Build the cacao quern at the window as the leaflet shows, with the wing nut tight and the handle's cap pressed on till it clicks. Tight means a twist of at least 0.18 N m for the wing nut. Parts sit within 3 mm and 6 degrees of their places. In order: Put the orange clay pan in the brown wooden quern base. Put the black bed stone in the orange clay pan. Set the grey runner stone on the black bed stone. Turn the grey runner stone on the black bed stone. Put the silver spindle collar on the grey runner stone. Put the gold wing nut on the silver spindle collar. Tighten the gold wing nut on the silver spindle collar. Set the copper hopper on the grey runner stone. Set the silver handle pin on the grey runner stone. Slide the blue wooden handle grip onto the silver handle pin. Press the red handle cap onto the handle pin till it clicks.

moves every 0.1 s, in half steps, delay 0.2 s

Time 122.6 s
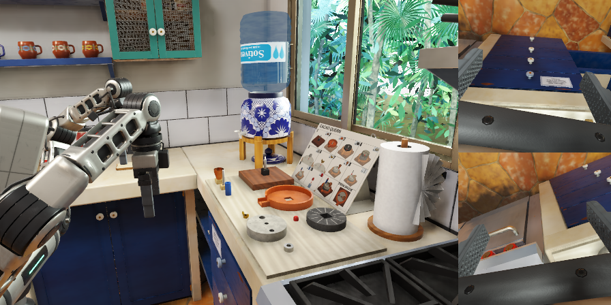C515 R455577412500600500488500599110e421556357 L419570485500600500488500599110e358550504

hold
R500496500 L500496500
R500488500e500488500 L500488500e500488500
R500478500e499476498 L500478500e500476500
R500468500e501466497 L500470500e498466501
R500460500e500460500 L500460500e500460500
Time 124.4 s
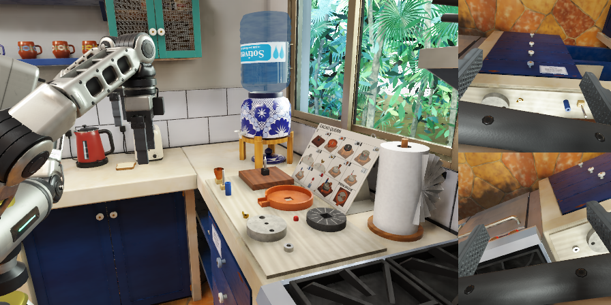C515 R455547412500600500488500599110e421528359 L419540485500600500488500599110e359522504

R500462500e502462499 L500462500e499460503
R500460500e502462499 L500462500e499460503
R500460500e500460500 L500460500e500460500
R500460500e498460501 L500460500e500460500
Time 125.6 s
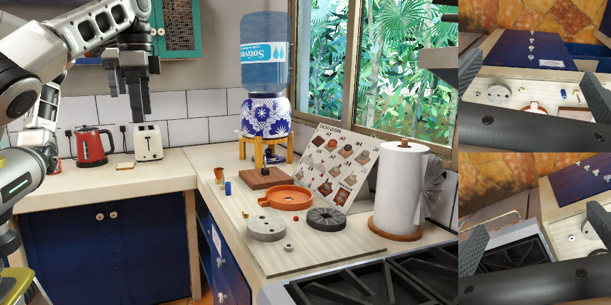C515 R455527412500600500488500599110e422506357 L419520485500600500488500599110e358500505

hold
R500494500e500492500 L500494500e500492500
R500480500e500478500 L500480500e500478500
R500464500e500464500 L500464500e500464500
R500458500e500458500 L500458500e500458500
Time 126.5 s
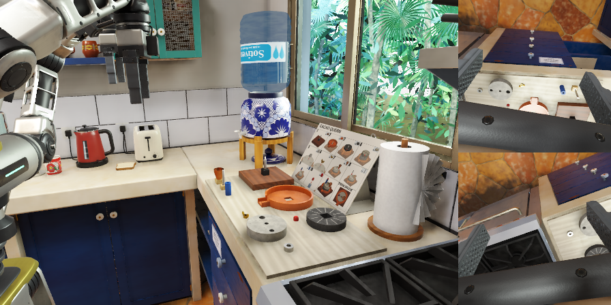C515 R455518412500600500488500599110e421497357 L419511485500600500488500599110e359491504

hold
B501500503
B503500509
B506500517
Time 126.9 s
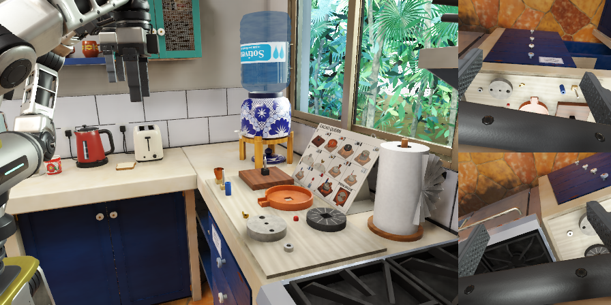C515 R455517412500600500488500599110e422496357 L419510485500600500488500599110e358490505

B509500525
R501500502 L501500502 B511500532
B514501539
B516501546
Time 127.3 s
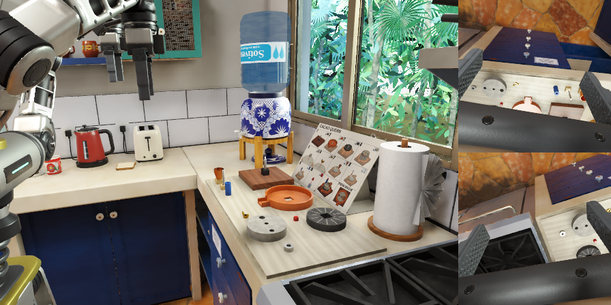C515 R457517418500600500482500598110e426496361 L417510489500600500482500598110e356490505

R502500504 B518501552
B520501557
B522501563
L498500501 B524501568
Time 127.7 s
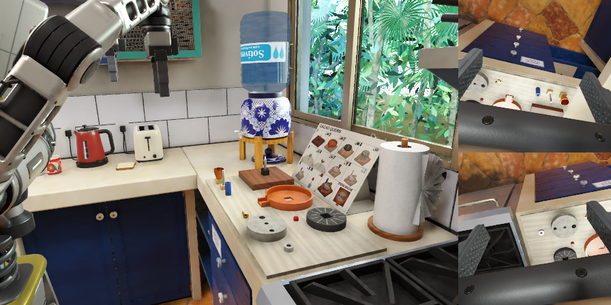C515 R462517435500600500468500595110e439496373 L411510499500600500468500595110e349490506

B525502572
B526502575
B527502577
R498498501 B528502579
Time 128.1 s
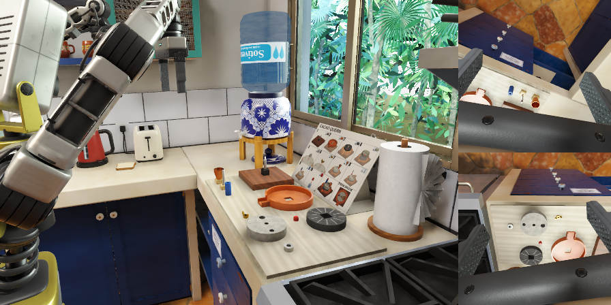C515 R464517460500600500448500586110e454496394 L401510511500600500448500586110e339490505

B528502581
R498500501 B528502582
B528502581
B528502580
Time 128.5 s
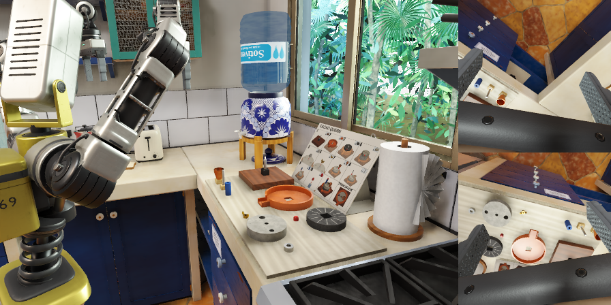C515 R460517489500600500429500570110e466496422 L386510523500600500429500570110e328490501

B527502578
B526502576
B525502573
B524502570
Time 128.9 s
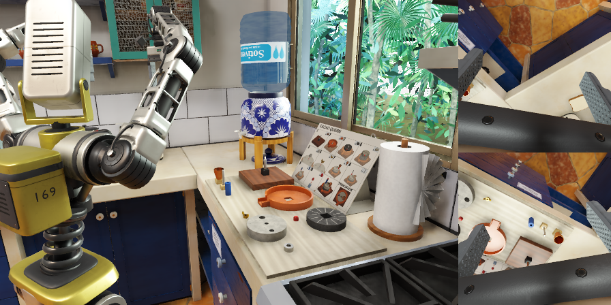C515 R448517515500600500414500551110e471496452 L369510530500600500414500551110e317490495

B523501565
B521501560
B519501554
B517501548
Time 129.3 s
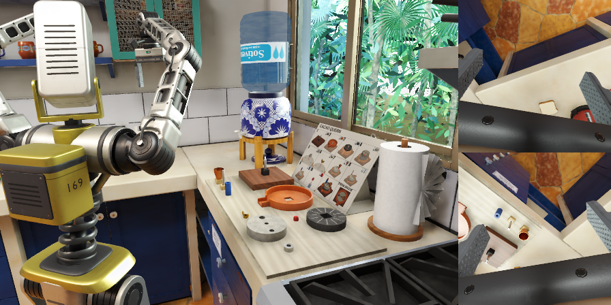C515 R434517535500600500405500531110e470496479 L353510533500600500405500531110e310490487

L500500500 B515500542
R502500499 B512500535
B510500528
B507500521
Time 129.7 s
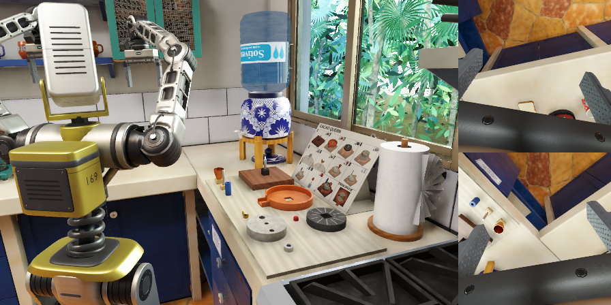C515 R422517546500600500402500517110e465496497 L342510533500600500402500518110e306490481

B504500513
R502500499 L503500501 B502500505
B505500492
B511500474
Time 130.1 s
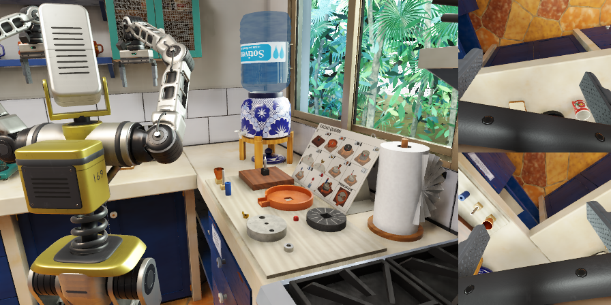C515 R417517550500600500401500512110e462496505 L338510532500600500401500512110e304490478

R504500503 B519500457
R504502504 B525499446
B527498441
L503500501 B526498442
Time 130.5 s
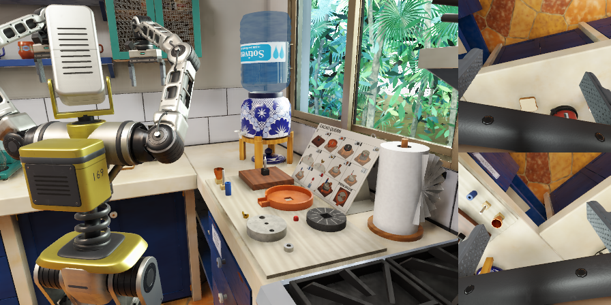C515 R427517554500600500402500521110e467496505 L346510543500600500402500521110e307490490

B522499451
B515500466
B507500484
L494498496
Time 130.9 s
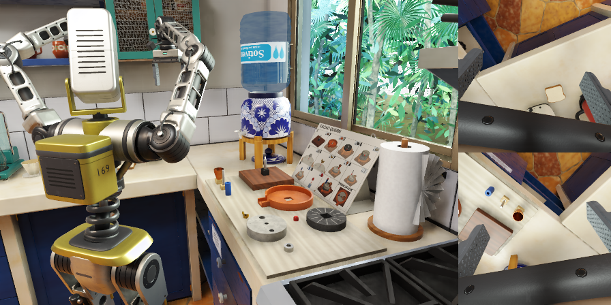C515 R447517558500600500407500537110e477496503 L365510561500600500407500537110e318490516

R496498497 L496498496 B500500500
B501500497
B502500495
B503500493
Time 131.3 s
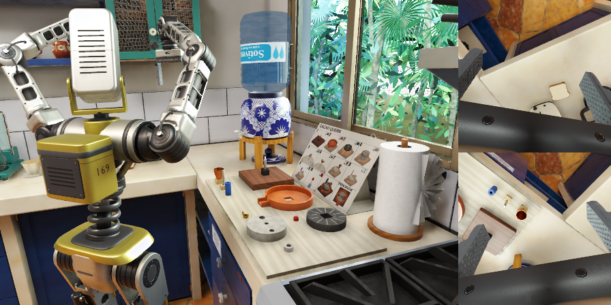C515 R448517558500600500408500538110e479496503 L367510562500600500408500539110e320490520

B504500492
B504500491
B505500490
R500500500 L500500500 B505500488
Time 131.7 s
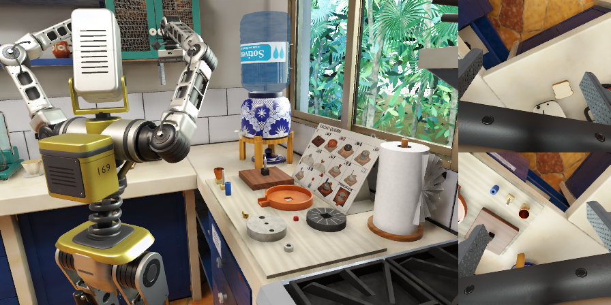C515 R450517558500600500409500541110e480496502 L369510565500600500409500541110e321490523

B506500487
B506500487
B507500486
B507500485
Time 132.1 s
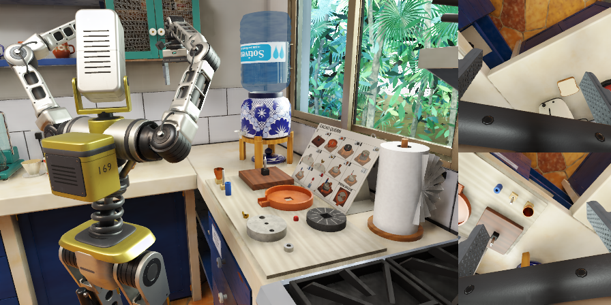C515 R455517559500600500410500544110e482496502 L374510568500600500410500544110e324490527

B507500484
B507500483
B507500483
B508500483
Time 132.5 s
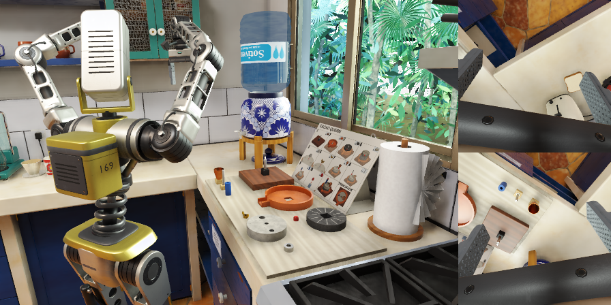C515 R460517559500600500412500548110e485496501 L380510572500600500412500548110e328490534

B508500483
B508499483
B507499483
B507500483
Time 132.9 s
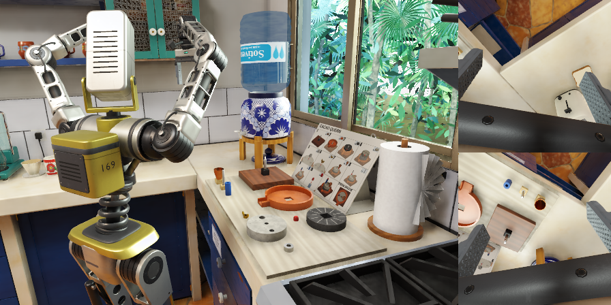C515 R466517559500600500415500553110e488496499 L387510576500600500415500553110e333490541

B507500483
B508500484
B507500485
B507500486
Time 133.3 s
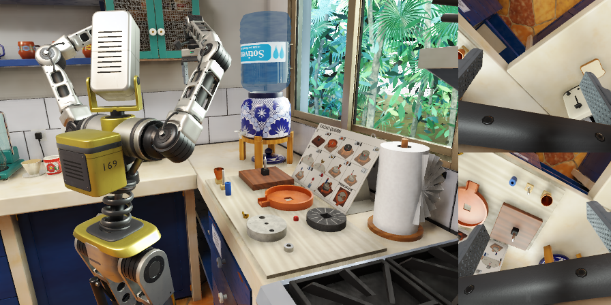C515 R472517558500600500418500557110e491496498 L394510580500600500418500557110e339490547

B506500486
B506500487
B505500488
B504500490
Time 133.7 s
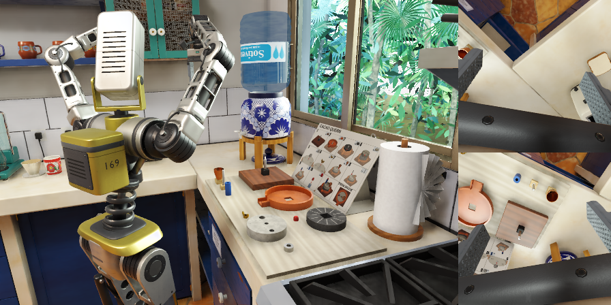C515 R478517558500600500421500561110e493496497 L400510583500600500421500561110e344490553

B504500491
B504500492
B503500493
B502500495
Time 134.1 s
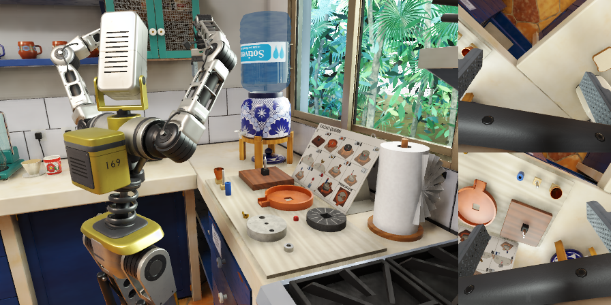C515 R481517557500600500422500563110e495496495 L404510585500600500423500563110e347490557

B501500497
hold
B501500499
hold
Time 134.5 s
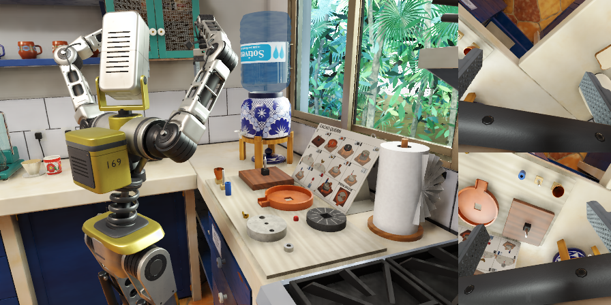C515 R483517557500600500423500564110e496496495 L406510585500600500423500564110e349490558

hold
hold
hold
hold
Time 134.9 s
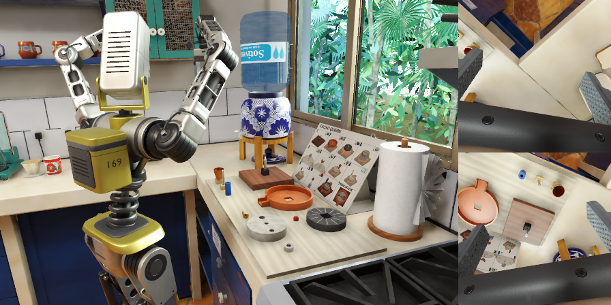C515 R483517557500600500423500564110e496496495 L407510586500600500424500564110e349490559

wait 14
B500500498
B500500487
B500500471
B500500454
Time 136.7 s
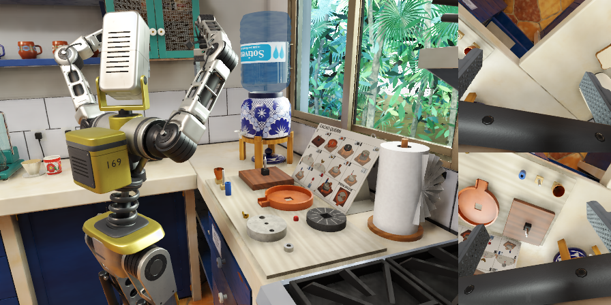C515 R484517556500600500424500565110e496496494 L408510586500600500425500566110e350490560

R504500498 L504500498 B500500443
B500500439
L502500499 B500500442
B500500450
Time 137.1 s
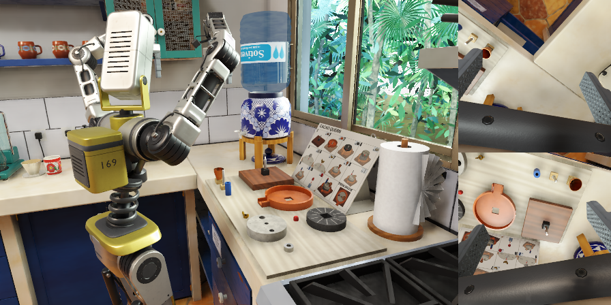C515 R493517545500600500434500575110e497496484 L422510585500600500434500575110e359490566

B500500463
L498500501 B500500481
L496500502
R496500502
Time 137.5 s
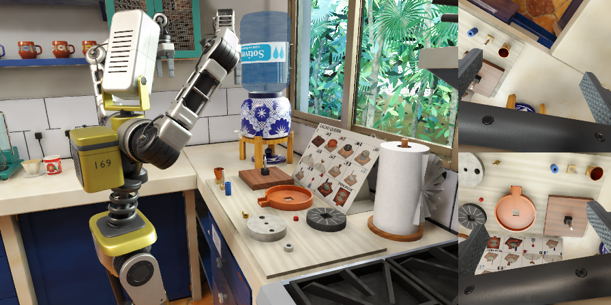C515 R501517534500600500445500584110e496496471 L436510583500600500445500584110e373490574

hold
hold
hold
hold
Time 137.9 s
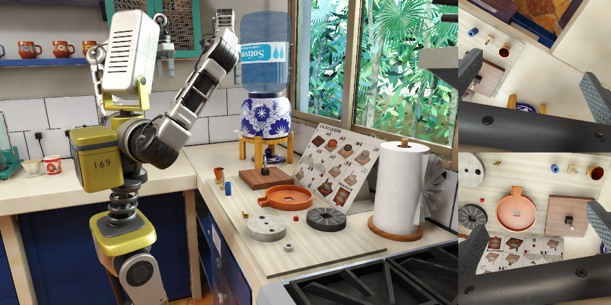C515 R501517534500600500445500584110e495496470 L436510583500600500445500584110e373490574

R503502501500504500500
R508506498499510498500
R514508497501514497500
R519510497501520497500
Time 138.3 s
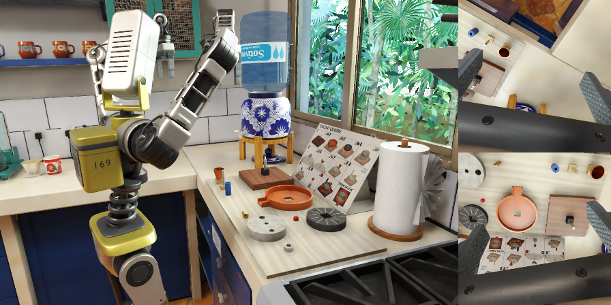C515 R501518534500600500447500585110e495496470 L436510583500600500445500584110e373490574

R524514495500526496500e514508493
R529518495502532495500
R533522495504536494500e521512488
R537524493503540492500
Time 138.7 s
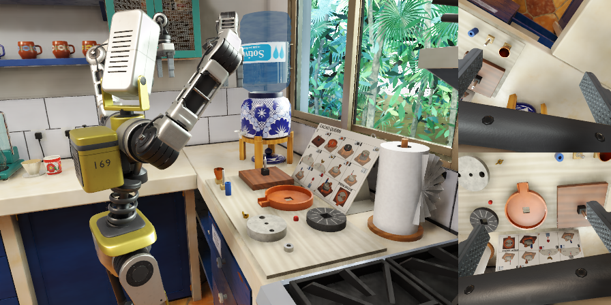C515 R506520533503600500463501593110e497497469 L436510583500600500445500584110e373490574

R540526491503546492500e522514485
R544528490505550491500
R547532488506554490500e524516481
R549536487508556489500
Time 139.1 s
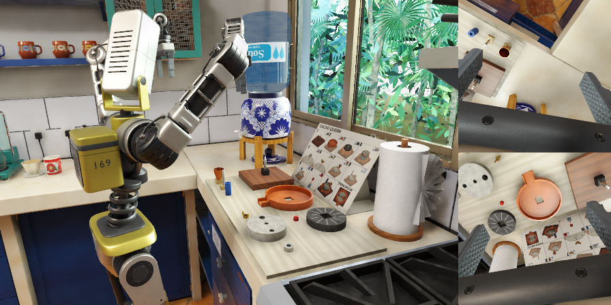C515 R514526531509600501495500600110e502500466 L436510583500600500445500584110e373490574

R549538487510558488500e527522478
R550538484512562488500
R552540483513564487500e528524475
R553542481513564487500
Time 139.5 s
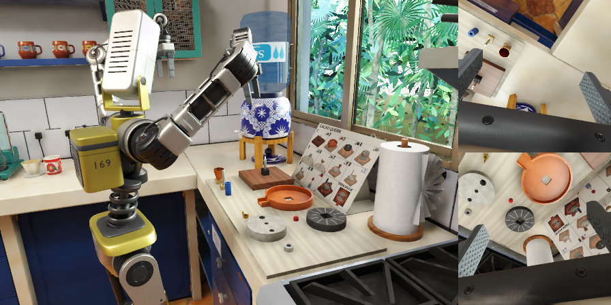C515 R525534528518598501538492592110e507504461 L436510583500600500445500584110e373490574

R552544479516564488500e526528472
R550544480521566488500
R548544479522566487500e523530469
R545546478524564486500
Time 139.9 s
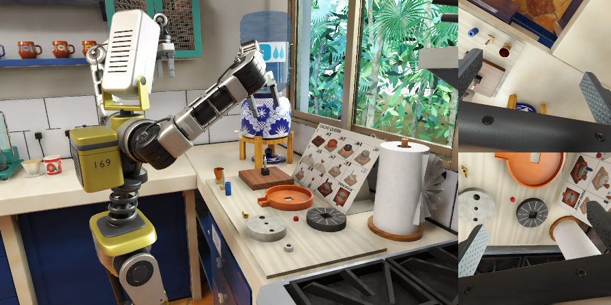C515 R537544524528596501576477561110e513509455 L436510583500600500445500584110e373490574

R543546479527562487500e520530468
R540544478528560489500
R536542478530558488500e517530467
R531542478530558489500
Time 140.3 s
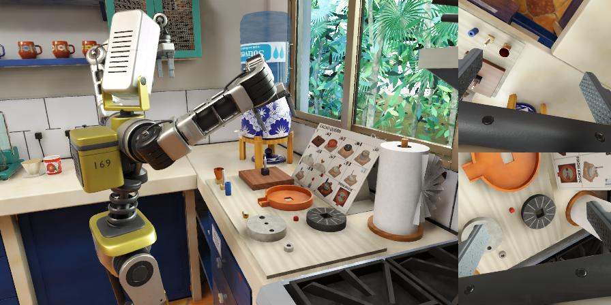C515 R547554520539592503591461513110e518516448 L436510583500600500445500584110e373490574

R528540480531554491500
R524538481531550491500
R520536481534548492500e509532469
R518534482534546492500
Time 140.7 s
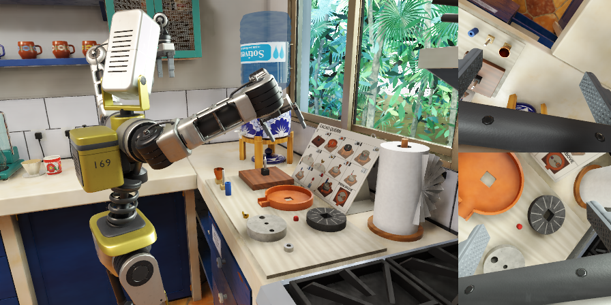C515 R554563515548588506583457465110e521522441 L436510583500600500445500584110e373490574

R514532484532542493500
R511530486531538496500
R506526486530534498500
R505524488528530497500
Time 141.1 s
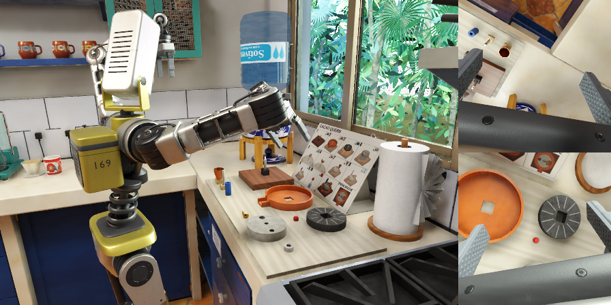C515 R557571511555583510563467429110e523528434 L436510583500600500445500584110e373490574

R504522489526528498500
R502520490524524499500
R503516492522520500500
R501512493518518500500
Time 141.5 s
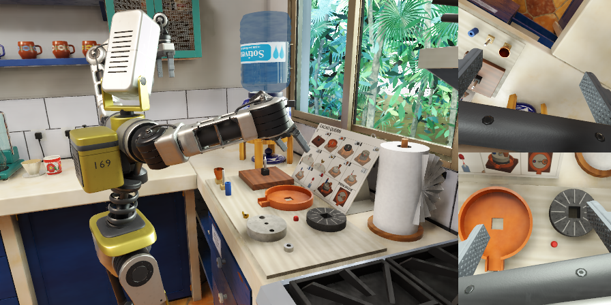C515 R559576508559579515542486410110e523534428 L436510583500600500445500584110e373490574

R499510494515516499500
R498508496513512500500
R499506498509508500500
R499504498504504500500
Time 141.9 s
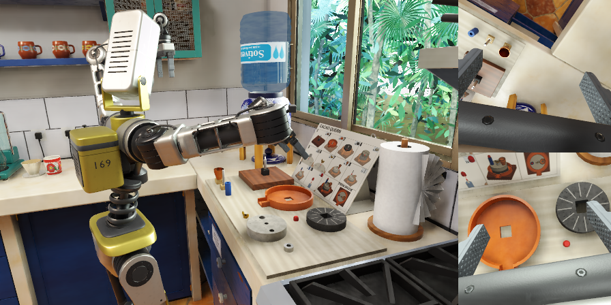C515 R559578507561577518532497405110e523536426 L436510583500600500445500584110e373490574

hold
hold
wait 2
L497500504499496498500
L493502508496490497500
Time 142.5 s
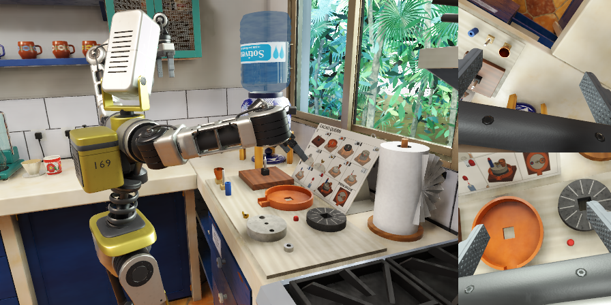C515 R558579507561577519529500404110e523537425 L436510583500600500445500584110e373490574

R500500500 L489504514496486496500
L486506518492480493500
L483508524488474490500
L478510528488470488500
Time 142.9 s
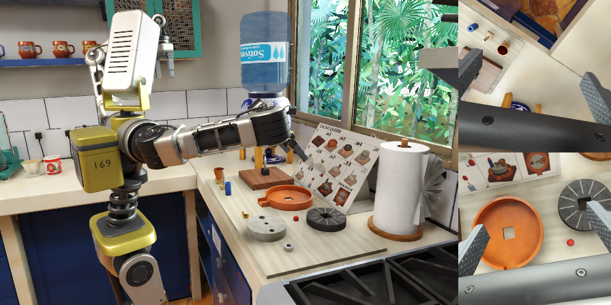C515 R559579507561577519529500404110e523537425 L434511585503600497439504579110e371491575

L477514531486464489500e465530524
L477518534481460489500
L476524537477458489500
L476530537472454489500
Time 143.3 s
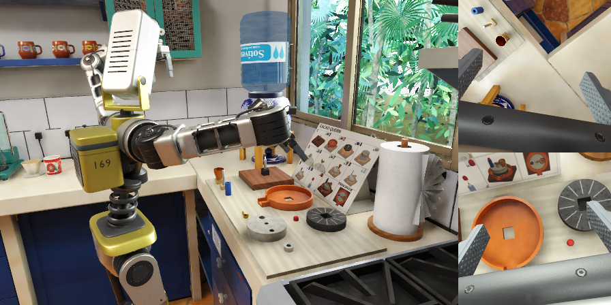C515 R559579507561577519529500404110e523537425 L430513591513598489422518560110e365496579

L477536536467452492500e463560534
L482542536463450494500
L487548533460450495500e471574536
L495554527454452498500
